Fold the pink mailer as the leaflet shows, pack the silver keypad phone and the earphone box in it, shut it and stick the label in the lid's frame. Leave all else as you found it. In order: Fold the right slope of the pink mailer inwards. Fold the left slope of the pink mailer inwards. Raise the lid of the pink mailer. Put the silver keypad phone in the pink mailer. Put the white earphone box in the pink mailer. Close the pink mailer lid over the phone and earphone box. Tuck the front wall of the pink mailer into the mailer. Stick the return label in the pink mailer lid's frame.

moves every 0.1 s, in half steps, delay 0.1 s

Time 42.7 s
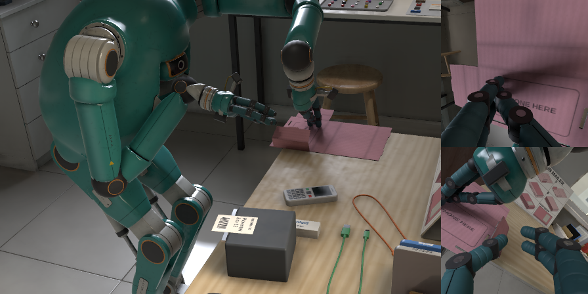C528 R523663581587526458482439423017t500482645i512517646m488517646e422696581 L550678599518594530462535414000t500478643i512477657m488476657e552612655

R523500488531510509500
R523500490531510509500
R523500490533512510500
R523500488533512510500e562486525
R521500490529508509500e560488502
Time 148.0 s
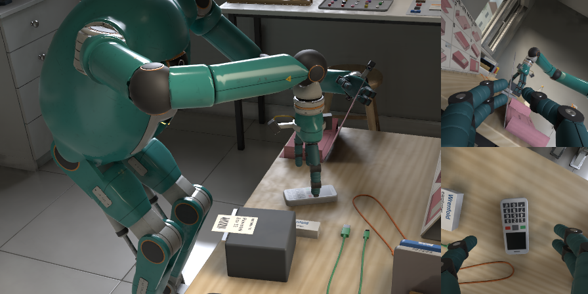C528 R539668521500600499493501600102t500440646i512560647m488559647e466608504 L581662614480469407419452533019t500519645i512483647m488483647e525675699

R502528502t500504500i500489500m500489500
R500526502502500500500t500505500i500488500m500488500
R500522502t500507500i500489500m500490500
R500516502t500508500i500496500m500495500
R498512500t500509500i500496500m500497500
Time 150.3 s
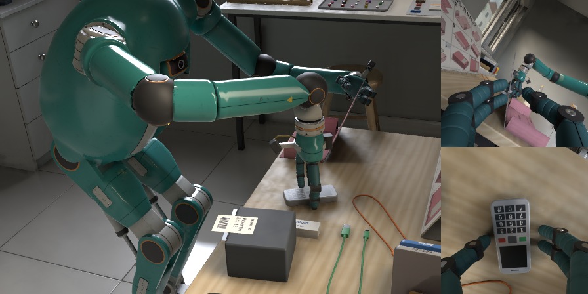C528 R539678521500600500493500600066t500457646i512541647m488541647e467612504 L581662614480469407419452533019t500519645i512483647m488483647e525675699

R500498500t500505500i500495500m500495500
R498498498
Rt500505500i500495500m500495500
Rt500505500i500495500m500495500
Rt500505500i500495500m500495500
Rt500505500i500495500m500495500
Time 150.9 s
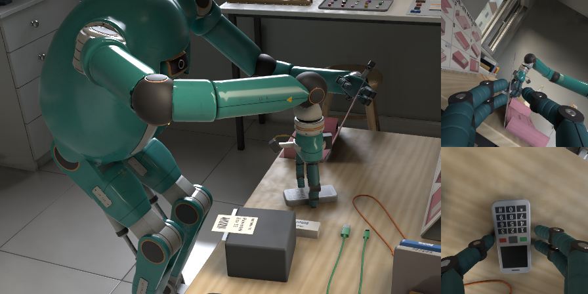C528 R539678521500600500493500600052t500465646i512534647m488534647e467612504 L581662614480469407419452533019t500519645i512483647m488483647e525675699

Rt500505500i500495500m500495500
Rt500505500i500495500m500495500
Rt500501500i500495500m500495500
Rt500504499i500497499m500497499
Rt500510497i500494498m500493498
Rt500517495i500490497m500490497
R500498500i500489497m500489497
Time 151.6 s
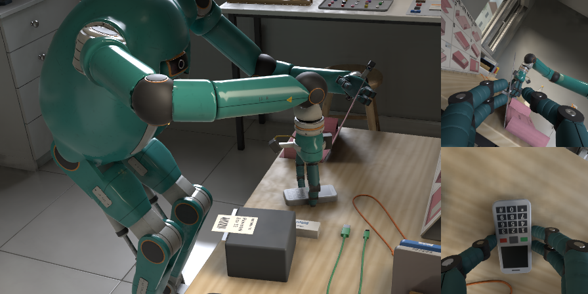C528 R539678521500600500493500600044t500469645i512529646m488530647e467612504 L581662614480469407419452533019t500519645i512483647m488483647e525675699

R500492500t500516496i500488497m500488497
R500486500
R502480500
R502476500
R502474500
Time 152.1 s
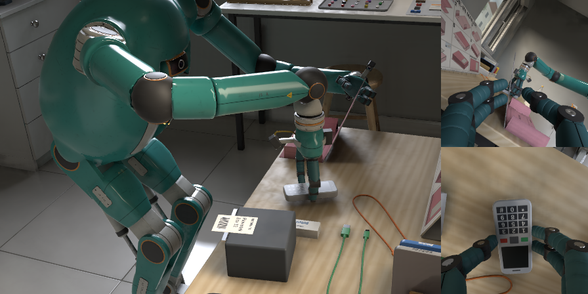C528 R539674521500600500493500600043t500470645i512529646m488529646e467611504 L581662614480469407419452533019t500519645i512483647m488483647e525675699

R500478500
R500484500
R500488500
hold
hold
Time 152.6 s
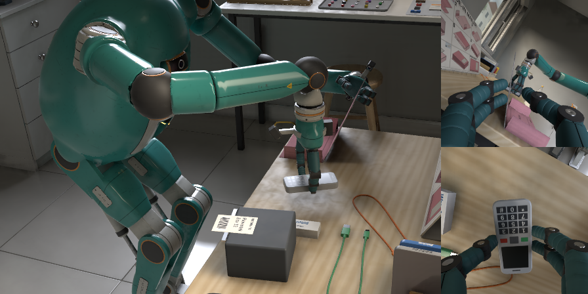C528 R539670521500600500493500600043t500470645i512529646m488529646e466609504 L581662614480469407419452533019t500519645i512483647m488483647e525675699

hold
R499496508500492500500
R498492516500484498500
R497488524500478498500
R497486528500470500500
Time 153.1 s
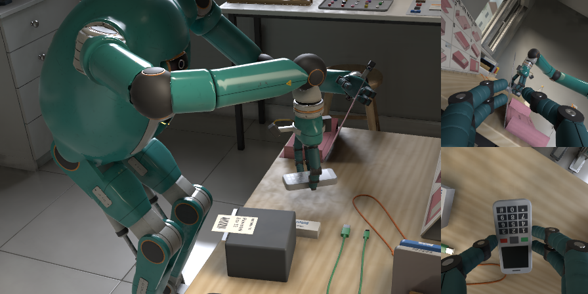C528 R539669523501600500485500599043t500470645i512529646m488529646e466609504 L581662614480469407419452533019t500519645i512483647m488483647e525675699

R497486532500468502500
R497488532500468500500
R495488532500468500500
R494488536500468500500
R499488544500468500500e513490507
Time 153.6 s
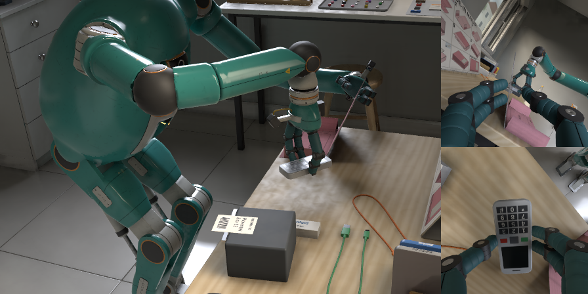C528 R538666532500600500456500590043t500470645i512529646m488529646e468608505 L581662614480469407419452533019t500519645i512483647m488483647e525675699

R502490553500468500500
R506494559500470500500
R508496561502470500500
R509500563502472502500
R509500565500474500500
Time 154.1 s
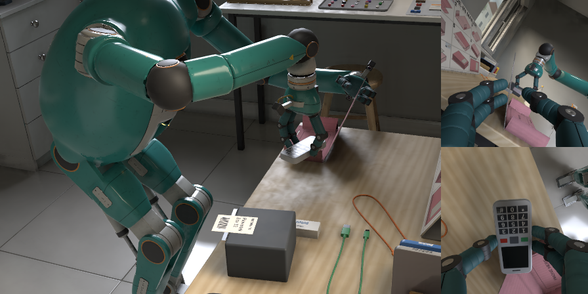C528 R539664548500600500432500573043t500470645i512529646m488529646e474607509 L581662614480469407419452533019t500519645i512483647m488483647e525676699

R509500563500474500500
R508498559500476500500e531496527
R508498561500476500500
R509500563500474500500
R509504563500474500500
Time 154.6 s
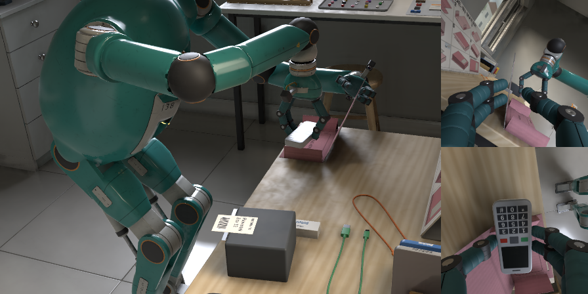C528 R541664567500600500414500552043t500470645i512529646m488529646e485608518 L581662614480469407419452533019t500519645i512483647m488483647e524675699

R509504563500476498500
R510516557500482498500
R511528549502486500500
R510538535
R510540523
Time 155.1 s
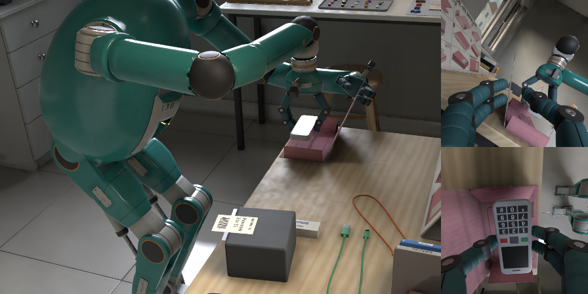C528 R544669581500600501407500538042t500470645i512529646m488529646e492611526 L581662614480469407419452533019t500519645i512483647m488483647e525675699

R506532515
R505522511
Re504498504
R500502502
hold
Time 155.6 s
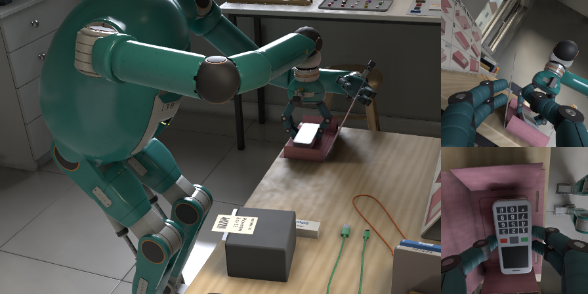C528 R545675584500600501407500538042t500470645i512529646m488529646e494614529 L581662614480469407419452533019t500519645i512483647m488483647e525675699

hold
hold
R500504500
R500508500
R500508500
R500508500
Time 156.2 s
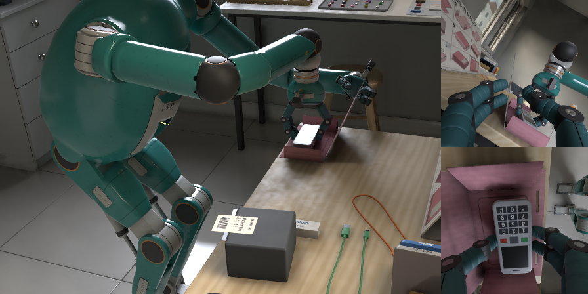C528 R545676584500600501407500538042t500470645i512529646m488529646e494615529 L581662614480469407419452533019t500519645i512483647m488483647e525675699

R500506500
R502504500
R502502500
R500502500
R500502500
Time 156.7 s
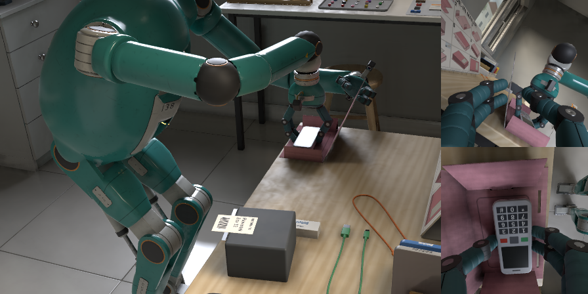C528 R545678584500600501407500538042t500470645i512529646m488529646e494615530 L581662614480469407419452533019t500519645i512483647m488483647e525675699

R500502500498500500500
hold
R500502500
hold
R500500500
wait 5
Rt500515497i500489498
Rt500507499i500495499m500494499
R502498500t500500499i500501500m500501500
Rt500499500i500502500m500502500
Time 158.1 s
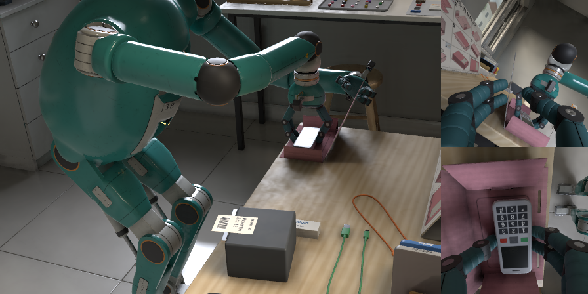C528 R545678584500600500407500538043t500469645i512529646m488530646e494615530 L581662614480469407419452533019t500519645i512483647m488483647e525675699

Rt500498500i500503500m500503500
R500496500t500497500i500504500m500504500
R500492500t500495500i500505500m500504500
R500486500t500496500
R500478500m500502500
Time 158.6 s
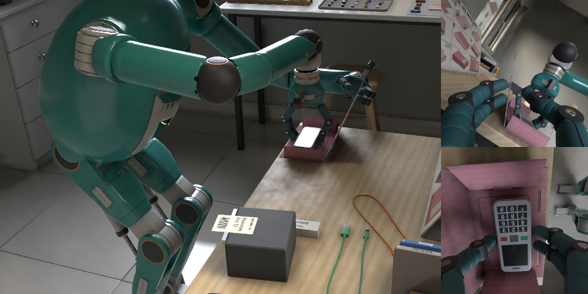C528 R546676584500600500407500538053t500464645i512535646m488534646e494615530 L581662614480469407419452533019t500519645i512483647m488483647e525675699

R500468500
R500460502m500501500
R500456502
R500456500
R500474500
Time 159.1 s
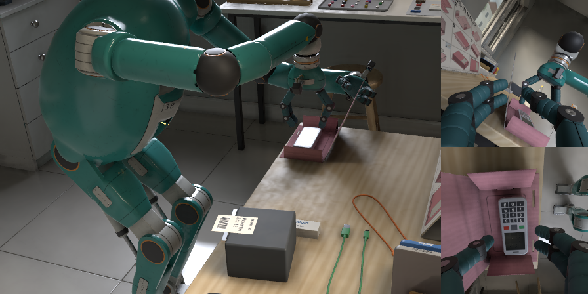C528 R546666585500600500407500538056t500463645i512536646m488536646e495610530 L581662614480469407419452533019t500519645i512483647m488483647e525675699

R500490500
hold
hold
R494494481t500496500i500504500m500505500
R488488461t500487500i500513500m500513500
R480480440t500485500i500515500m500516500
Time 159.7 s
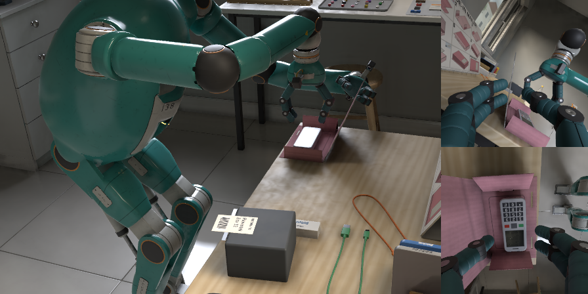C528 R545663582500600500407500538060t500461645i512538646m488538646e492608527 L581662614480469407419452533019t500519645i512483647m488483647e525675699

R476474425i500512500m500512500e453482447
R475474419t500494500
R479476419
R482484422
R485490418500498500500
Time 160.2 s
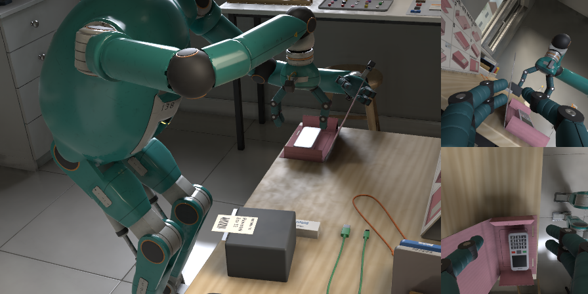C528 R539657563500600500407500538087t500447646i512552647m488552647e482605515 L581662614480469407419452533019t500519645i512483647m488483647e524675699

R487492416
R491494415500498502500e459490471
R491496413500498502500 Le500502500
R491496415500498500500
R491496413500496500500
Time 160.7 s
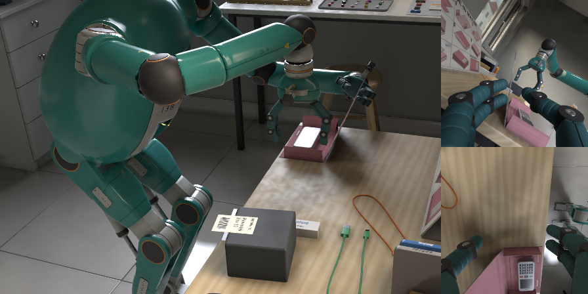C528 R536654537500600501407500536088t500447646i512552647m488552647e467602505 L581662614480469407419452533019t500519645i512483647m488483647e525675699

R492504411
R493500413498498500500
R493502415498498500500
R493502419
R493504417500498500500
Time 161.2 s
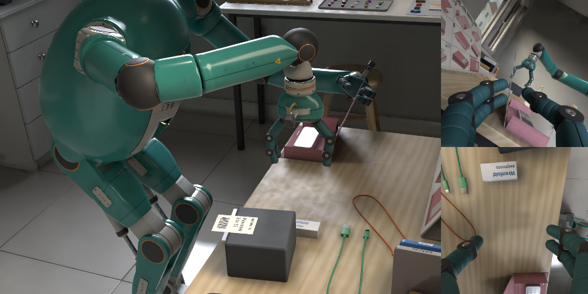C528 R534655513500600500406499533088t500447646i512552647m488552647e460603501 L581662614480469407419452533019t500519645i512483647m488483647e524675699

R493510417500496500500
R492520421
R492538441
R494550463e492512495
R496546479 Le500500500
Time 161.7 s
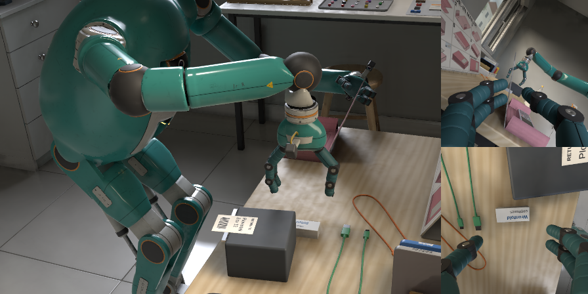C528 R532660494499600501405499532088t500447646i512552647m488552647e458606500 L581662614480469407419452533019t500519645i512483647m488483647e524675699

R500530486e498512500
R501512492498500498500
hold
R502496500
hold
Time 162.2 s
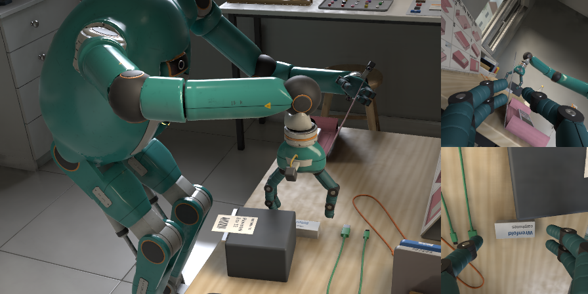C528 R531667491500600500405500532088t500447646i512552647m488552647e457608500 L581662614480469407419452533019t500519645i512483647m488483647e525676699

hold
hold
R500506500
R498512502
R498520502
R498524500
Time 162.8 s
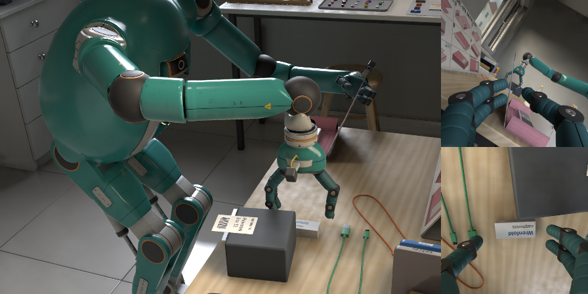C528 R531668491500600500405500531088t500447646i512552647m488552647e457608500 L581662614480469407419452533019t500519645i512483647m488483647e525676699

R500526500
R500524502
R498522502
R498518500
R500512500
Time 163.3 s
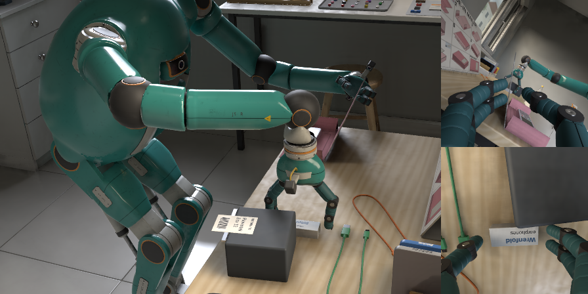C528 R531676491500600500405500532088t500447646i512552647m488552647e457611500 L581662614480469407419452533019t500519645i512483647m488483647e525676699

R500510500
hold
hold
hold
Rt500510500i500491500m500491500
Rt500514500i500488500m500488500
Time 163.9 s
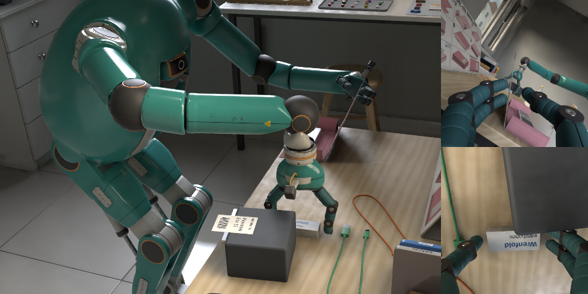C528 R531677491500600500405500532088t500447646i512552647m488552647e457612500 L581662614480469407419452533019t500519645i512483647m488483647e525676699

Rt500512500i500488500m500488500
Ri500489500m500489500
Rt500492500i500499500m500499500
Rt500497500i500498500m500499500
Rt500504500i500497500m500497500
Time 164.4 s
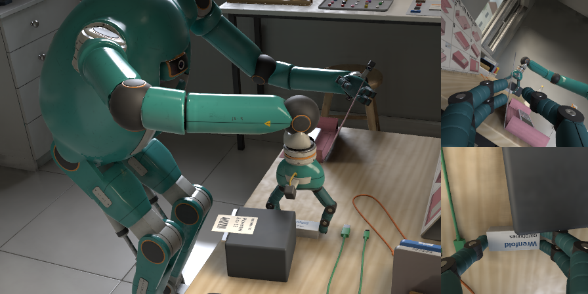C528 R531677491500600500405500532069t500454646i512540647m488540647e457612500 L581662614480469407419452533019t500519645i512483647m488483647e525676699

Rt500510499i500491499m500491499
Ri500491499m500491499
Rt500510499i500490499m500490499
Ri500490499
hold
Ri500491499
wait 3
R502486502
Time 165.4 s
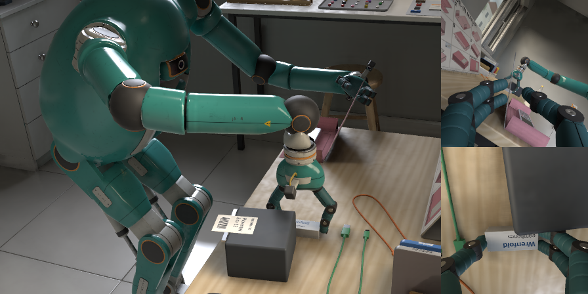C528 R531677491500600500405500532065t500456646i512538647m488538647e457612500 L581662614480469407419452533019t500519645i512483647m488483647e525676699

R503470506
R506456521500508500500
R506450537500516500500
R506452553500522500500
R506460561500526500500e506478505
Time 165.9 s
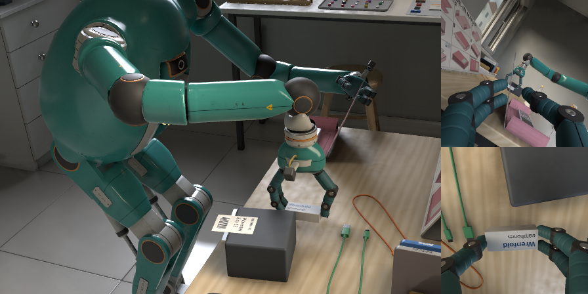C528 R532667497500600500408500539065t500456646i512538647m488538647e457608500 L581662614480469407419452533019t500519645i512483647m488483647e525676699

R506472561500528500500 Le500498500
R508488557502530500500e513492505
R506500557502532502500
R512490556500532500500
R510500555502532502500
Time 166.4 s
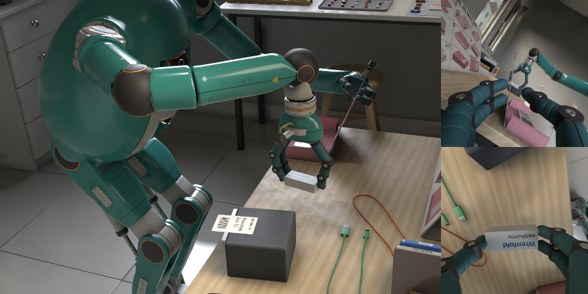C528 R534662512500600500421500561065t500456646i512538647m488538647e460605501 L581662614480469407419452533019t500519645i512483647m488483647e525675699

R510498555502532500500
R510498555500532500500
R510496553500532500500
R510496555500532500500
R508498555500532500500e521496512
